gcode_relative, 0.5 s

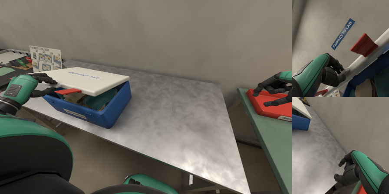R 481 -267 1091, 9 17 -98, 80 57 17, 14, tips 15 26 125, 15 68 126, 7 43 74, -10 40 66, -22 39 60. L 293 532 1099, 77 31 -56, -59 0 -81, 7, tips 16 -33 125, 21 -54 125, 4 -55 124, -12 -55 121, -28 -53 109. Base. Head 20 40. Camera 116 30 1344, 66 26 -70, 34 -94 -3

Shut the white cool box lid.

T2 G91 G1 X-14.8 Y0.3 Z-45.6 A-0.1 B-4.2 C0.1 S0.4
